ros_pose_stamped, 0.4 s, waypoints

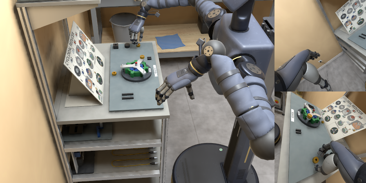R 454 -559 53, 0 0 -100, 62 78 0, 33, tips 15 23 124, 23 71 126, 6 71 125, -10 40 66, -22 39 59. L 340 301 335, 0 0 -100, -100 0 0, 96, tips 15 12 123, 21 -106 124, 4 -106 125, -13 -107 122, -28 -104 102. Base. Camera 481 1111 1053, -1 -76 -65, -100 3 -2
right_pose: {position: {x: 0.4536, y: -0.5594, z: 0.0531}, orientation: {x: -0.329, y: -0.944, z: 0.001, w: 0.000}}
right_gripper: {position: 0.0332}
right_thumb: {thumb_x: 0.0148, thumb_y: 0.0227, thumb_z: 0.1241}
right_index: {index_x: 0.0235, index_y: 0.0707, index_z: 0.1258}
right_middle: {middle_x: 0.0065, middle_y: 0.0710, middle_z: 0.1254}
right_ring: {ring_x: -0.0098, ring_y: 0.0400, ring_z: 0.0662}
right_little: {little_x: -0.0217, little_y: 0.0391, little_z: 0.0593}
left_pose: {position: {x: 0.3398, y: 0.3007, z: 0.3354}, orientation: {x: 0.707, y: -0.707, z: 0.000, w: 0.000}}
left_gripper: {position: 0.0960}
left_thumb: {thumb_x: 0.0151, thumb_y: 0.0120, thumb_z: 0.1231}
left_index: {index_x: 0.0211, index_y: -0.1057, index_z: 0.1242}
left_middle: {middle_x: 0.0040, middle_y: -0.1062, middle_z: 0.1253}
left_ring: {ring_x: -0.0125, ring_y: -0.1069, ring_z: 0.1216}
left_little: {little_x: -0.0281, little_y: -0.1044, little_z: 0.1022}
base: {forward: 0.0000, left: 0.0000, turn_left: 0.000}

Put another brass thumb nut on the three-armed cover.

right_pose: {position: {x: 0.4521, y: -0.5588, z: 0.0302}, orientation: {x: -0.329, y: -0.944, z: 0.001, w: 0.000}}
right_gripper: {position: 0.0334}
right_thumb: {thumb_x: 0.0147, thumb_y: 0.0224, thumb_z: 0.1239}
right_middle: {middle_x: 0.0060, middle_y: 0.0717, middle_z: 0.1249}
right_ring: {ring_x: -0.0098, ring_y: 0.0400, ring_z: 0.0663}
right_little: {little_x: -0.0216, little_y: 0.0391, little_z: 0.0594}
